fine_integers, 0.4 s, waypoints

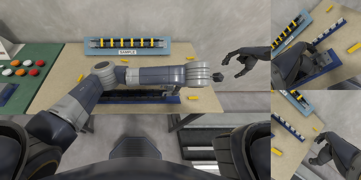R 432 -442 1029, 0 1 -100, 99 17 0, 64, tips 15 7 124, 24 86 126, 6 86 125, -10 40 66, -22 39 60. L 386 -188 936, -9 0 -100, -100 0 9, 50, tips 16 -14 124, 24 -79 125, 6 -79 125, -10 -43 56, -22 -42 51. Base. Head 0 58. Camera 101 -4 1376, 53 0 -85, 0 -100 0
43192,-44155,102937,-20194,-24035,-85,6405,1451,685,12441,2368,8584,12565,617,8597,12543,-1007,4041,6577,-2155,3892,5974,38571,-18835,93611,21743,-21828,-987,5022,1624,-1387,12439,2377,-7921,12540,604,-7896,12545,-985,-4295,5553,-2192,-4207,5089,0,0,0,17,10128

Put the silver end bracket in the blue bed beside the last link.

43213,-44048,102942,-20194,-24041,-76,6442,1456,691,12442,2366,8599,12565,614,8614,12546,-1009,4045,6593,-2080,3884,5928,38438,-19173,92726,21705,-21815,-933,3580,1821,-4178,11839,2265,-6563,12348,621,-6571,12218,-995,-4318,5521,-2158,-4206,5091,-9,6,-6,-9,10101
